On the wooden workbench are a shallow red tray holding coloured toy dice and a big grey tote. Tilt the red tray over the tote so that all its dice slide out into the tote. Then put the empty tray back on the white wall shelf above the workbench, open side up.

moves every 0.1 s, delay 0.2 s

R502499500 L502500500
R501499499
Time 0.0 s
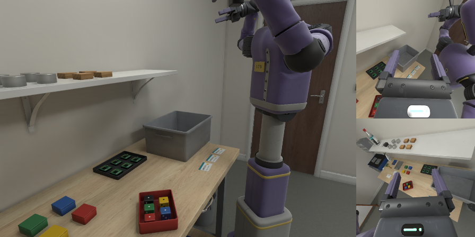C517 R549455522405529489497528596068e598482565 L539457431489507599599496512068e578499379

R498499499498498500500
R493497498496496499500 L502499499
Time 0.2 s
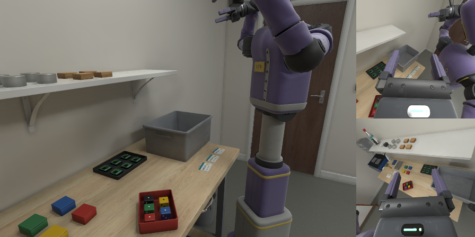C517 R549455522405529489497528596068e598482565 L540457431489507599599496512068e577499379

R487495496493494497500
R480495495490492495500e474500502
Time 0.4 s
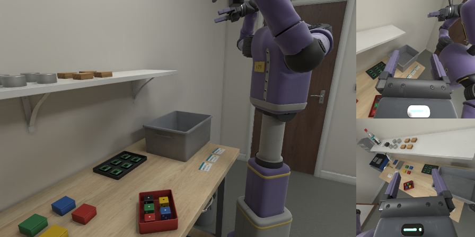C517 R547455521405529485494531595068e596483565 L540457431489507599599496512068e578499379

R473496492488490494500e464502501
R466497488487490492500e460500498
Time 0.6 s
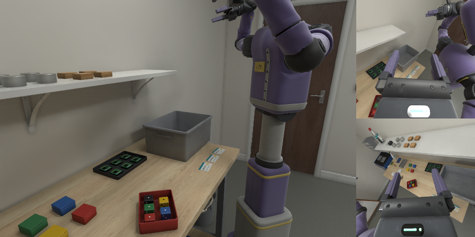C517 R544454520407531479491536593068e594482565 L540457431489507599599496512068e577499379

R458500484487490490500e456500494
R452506477487489488500e451502489
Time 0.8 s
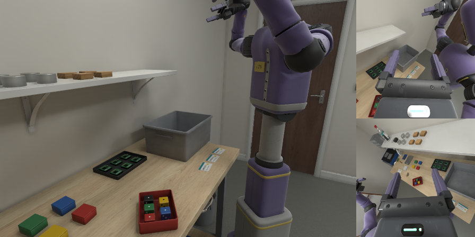C517 R535453518412535466485547587068e582482565 L539457431488507599599496512068e578499379

R447513468488490485500e448503483
R443521459491491483500e448500476
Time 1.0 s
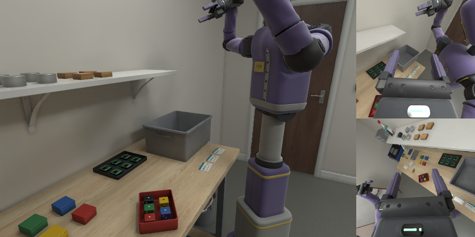C517 R524454513419539456483557580068e571483562 L539457431488507599599495512068e578499379

R443530449495493482500e448502470
R448541441499495482500e449502462
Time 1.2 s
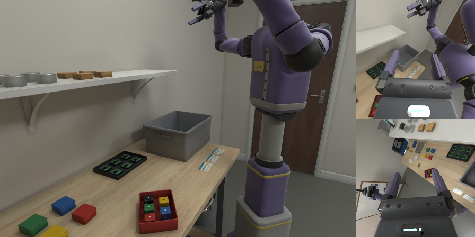C517 R510459504429546447486565575068e560483557 L539457431488507599599496512068e578499379

R454550434504495483500e455502458
R463557431508496486500e458502450
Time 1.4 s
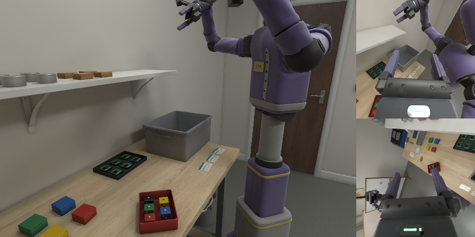C517 R498468491439556444492567574068e549483549 L539457431488507599599495512068e578499379

R473563431513497489500e464503446
R483565434517498492500e472503445
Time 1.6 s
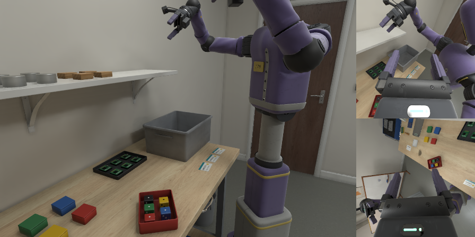C517 R491477480446563444496564577068e544483544 L539457431488507599599495512068e578499379

R491563440519498496500e478502442
R496559449520497500500e485503444
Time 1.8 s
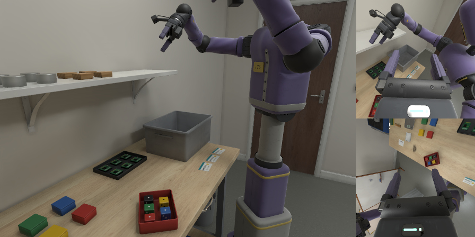C517 R485495461454576454500552585068e534484527 L539457431488507599599496512068e578499379

R500552457519496504500e491502447
R502544465518496507500e496504451
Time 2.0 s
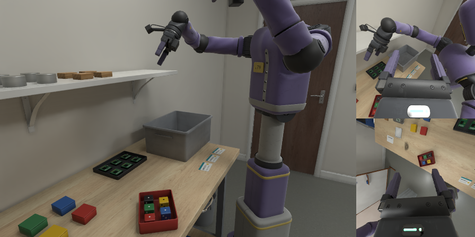C517 R483508449456582465498538592068e531485515 L539457430489507599599496512068e578499378

R503535472517496509500e500505455
R503527478515496510500e503503461
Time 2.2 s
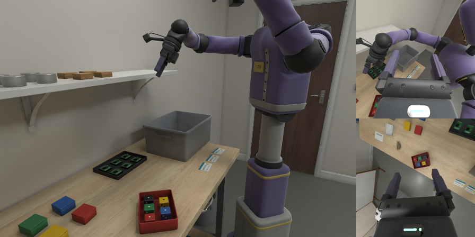C517 R483519441452584475493525597068e530485505 L540457430489507599599496512068e578499378

R503519483513496509500e505501466
R502512488510496508500e505501473
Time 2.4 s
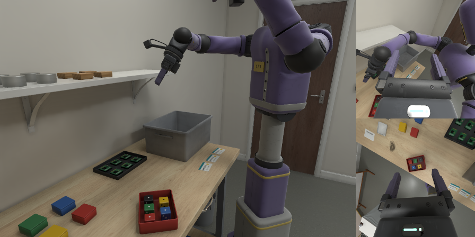C517 R483525435447583483489513599068e530486496 L540457430489507599599496512068e578499378

R502508492507497507500
R502504496504498504500
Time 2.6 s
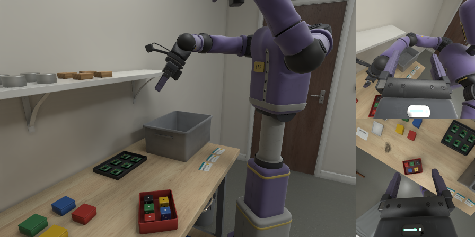C517 R483528432442581488486504599068e531486491 L540457430489507599599496512068e578499379

R502501500501499502500
hold
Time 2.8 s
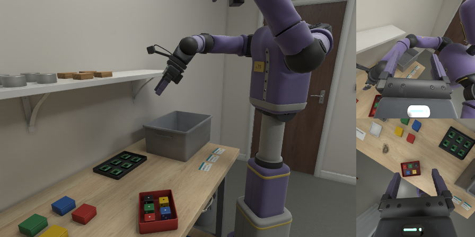C517 R484529431440579490484500599068e532486489 L540457430489507599599496512068e578499379

hold
R502499502
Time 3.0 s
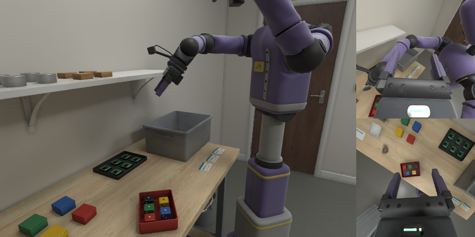C517 R483529430439579490484500599068e532486489 L540457430489507599599496512068e578499379

hold
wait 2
R504498504
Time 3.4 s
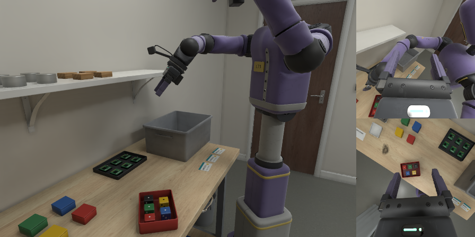C517 R483529430439579490484500599068e532486489 L540457430489507599599496512068e578499379

hold
hold
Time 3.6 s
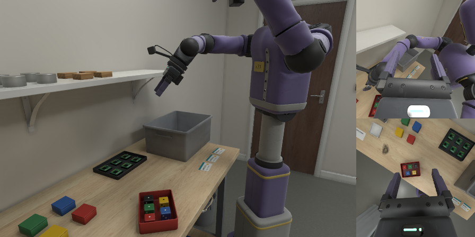C517 R484529430439579490484500599068e532486489 L540457430489507599599496512068e578499379

hold
hold
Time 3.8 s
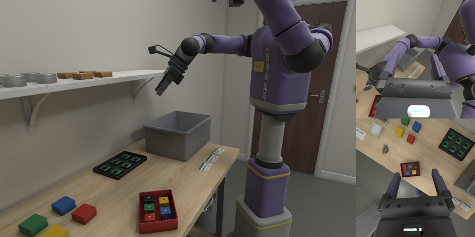C517 R484529431439579490484500599068e532486489 L540457430489507599599496512068e578499379

R502500502
R502502503e501504497 L502502502e497503502
R502506503e501509497 L502506503e497506502
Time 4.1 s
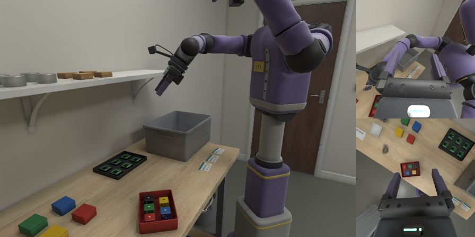C517 R484529431439579490484500599068e532486489 L540457430489507599599496512068e578499379

R502509503e501514497 L501510503e497510502
R502513502e501518497 L501513502e498513501
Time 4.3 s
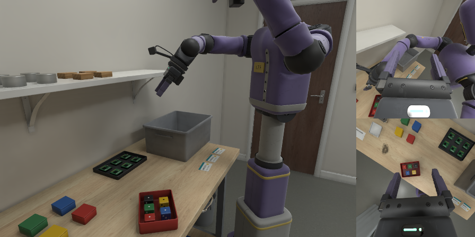C517 R484531431439579490484500599068e532488489 L540459430489507599599496512068e578501379

R501517502e501522497 L501517502e498517501
R501519502e500524497 L502520502e498520501
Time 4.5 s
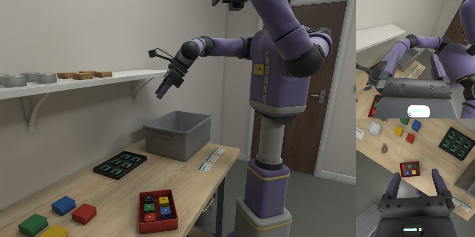C517 R484534431439579490484500599068e532491489 L540462430489507599599495512068e578504379

R502522502e500526497 L502523502e498523501
R502526502e500528497 L502526502e499526501
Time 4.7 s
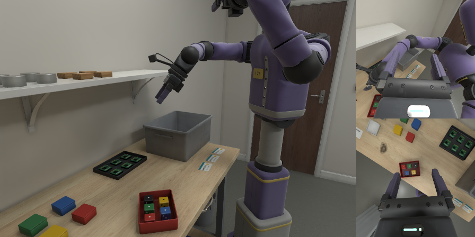C517 R484537431439579490484500599068e532493489 L539465430489507599599495512068e578506378

R502526502e500528497 L501526502e499526501
R502524502e500527497 L501524502e498524501
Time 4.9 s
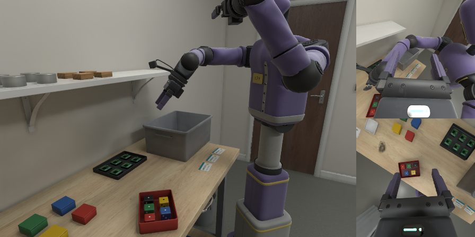C517 R484543431439579490484500599068e532499489 L540471430489507599599496512068e578511378

R502523503e500526497 L501523502e498523501
R502522503e500525497 L502522502e498522501
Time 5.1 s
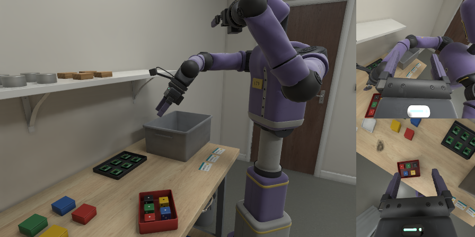C517 R484550431439579490484500599068e532508489 L540478430489507599599496512068e578519378

R502519502e500523497 L502519502e497520502
R502517502e500521497 L502518502e497519502
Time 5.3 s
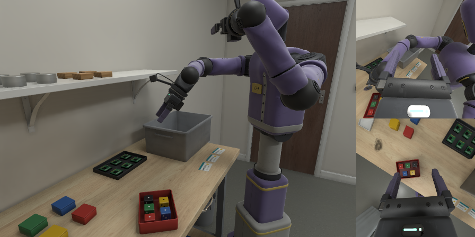C517 R484555431439579490484500599068e531513490 L540483430489507599599496512068e578524378

R502517502e500520497 L501518502e497518501
R502520502e500522497 L501520502e497520501
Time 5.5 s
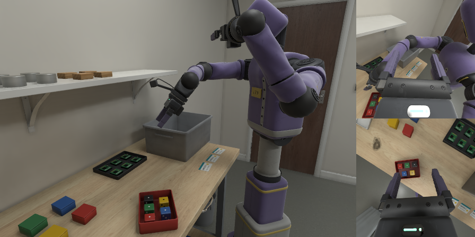C517 R484558431439579490484500599068e531515490 L540486430489507599599495512068e578526378

R501521502e500524497 L502521502e498522501
R501520502e500523497 L502520502e498521501
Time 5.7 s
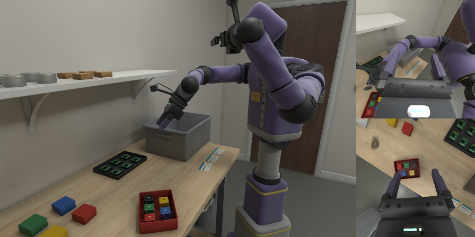C517 R484562431439579490484500599068e531519490 L539490430489507599599496512068e578531378

R502519502e500522497 L501519502e497519501
R502519502e500522497 L501519502e497519501
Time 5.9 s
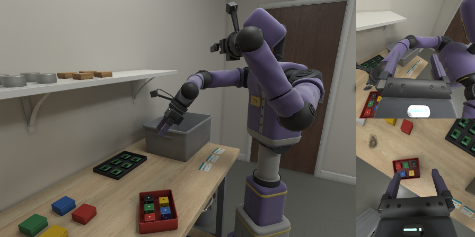C517 R484567431439579490484500599068e531524490 L540495430489507599599495512068e578536378

R502518502e500522497 L502518502e497519501
R502518502e500521497 L502518502e497519501
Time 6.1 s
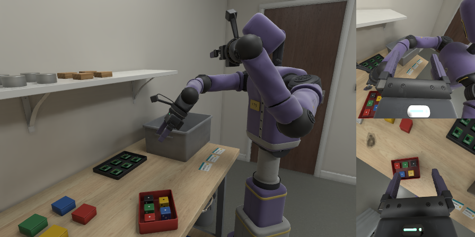C517 R484572431439579490484500599068e531531490 L539500430489507599599496512068e578542378

R501518502e500521497 L501518502e497519501
R501520502e500522497 L501520502e498520501
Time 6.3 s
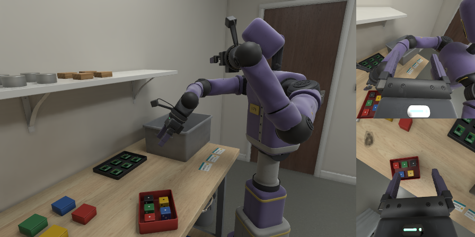C517 R484577431439579490484500599068e530536490 L540505430489507599599496512068e578546378

R501518502e500520497 L501518502e498518501
R502514502e500518498 L501515502e497516501
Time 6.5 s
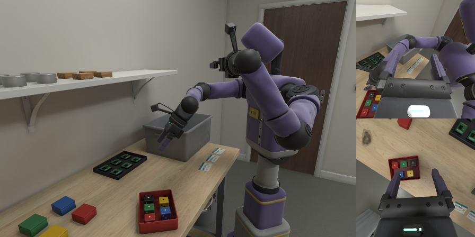C517 R484581431439579490484500599068e530540490 L539509430489507599599496512068e578551378

R502514502e499518498 L502515502e497516500
R502519502e499522497 L502519502e497520500
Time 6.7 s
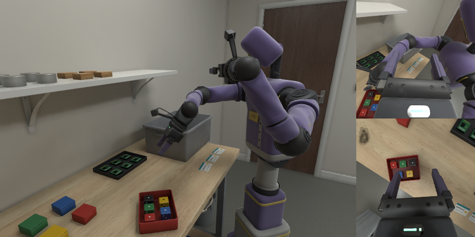C517 R484584431439579490484500599068e530542490 L539512430489507599599496512068e578553378

R501522502e499525497 L501522502e497523501
R501520502e499523498 L501520502e497521501
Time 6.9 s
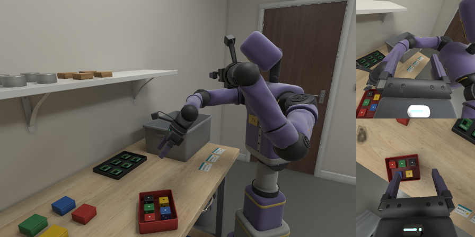C517 R484589431439579490484500599068e530549490 L540517430489507599599496512068e577559377

R501518502e499521498 L501518502e497519500
R502520502e499523498 L502520502e497521500
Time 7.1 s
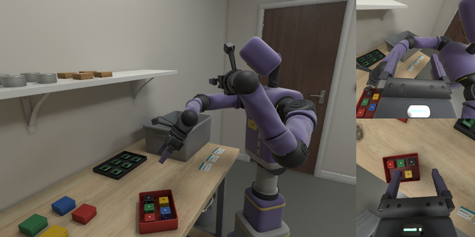C517 R484593431439579490484500599068e529551490 L539520430489507599599496512068e577561377

R502522502e499525498 L502522502e497523500
R501521502e499526498 L502522502e497523500
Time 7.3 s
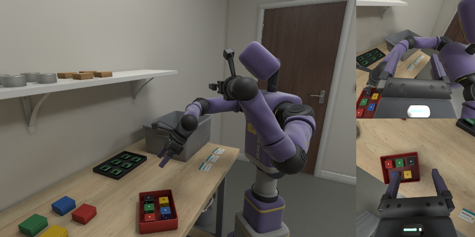C517 R484598431439579490484500599068e529558490 L539526430489507599599496512068e577568377

R501519502e499524498 L501520501e496521501
R502516502e499521498 L501516501e496518501
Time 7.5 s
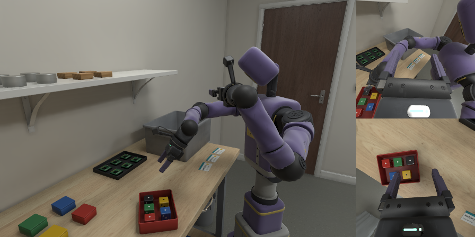C517 R484603431439579490484500599068e528564491 L540531430489507599599496512068e577573377

R502512501e499518498 L502512502e495515501
R502508501e499514497 L502509502e496511501
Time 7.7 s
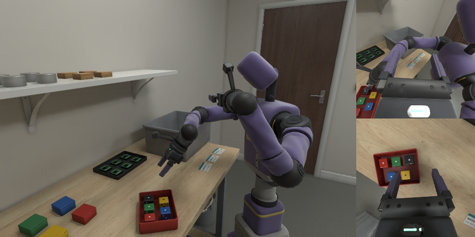C517 R484606431439579490484500599068e528566491 L539534430489507599599496512068e577575377

R501505501e500509497 L501505502e497506501
R501501502e500503497
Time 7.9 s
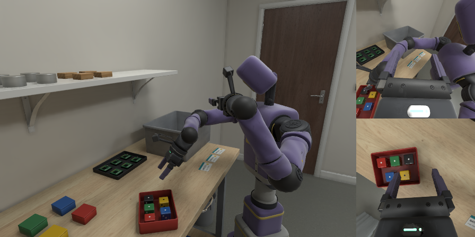C517 R484609431439579490484500599068e528571491 L540537430489507599599496512068e576580377

R502500502e501503499
Re501502499 L502500502
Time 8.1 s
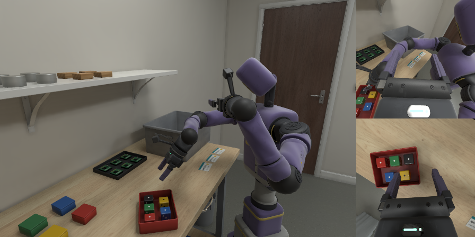C517 R484609431439579490484500599068e528572491 L540537430489507599599496512068e576580377

hold
hold
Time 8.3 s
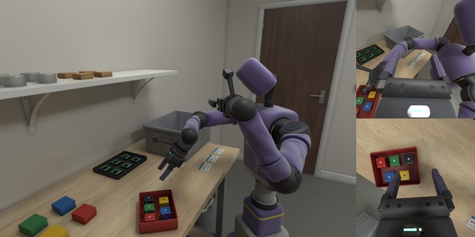C517 R484609431439579490484500599068e528572491 L540537430489507599599496512068e576580377

R499504502500500500460
R498510503500500500460
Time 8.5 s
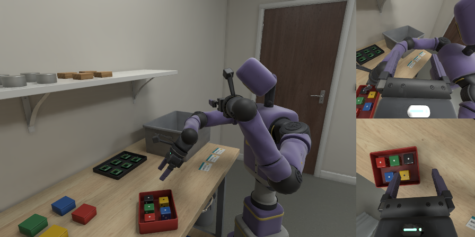C517 R484609431439579490484500599068e528572491 L540537430489507599599496512068e576580377

R497517503500500500460
R495521503500500500460
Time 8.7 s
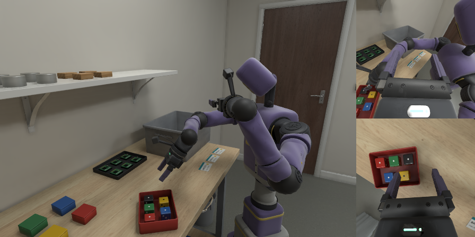C517 R483611431439579490484500599068e528573491 L540537430489507599599496512068e576580377

R495523503
R495522503
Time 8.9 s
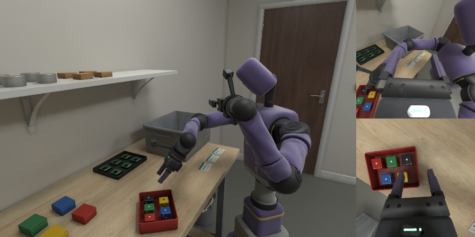C517 R482616432439579490484500599035e528576490 L540537430489507599599496512068e576580377

R497523502
R498523502
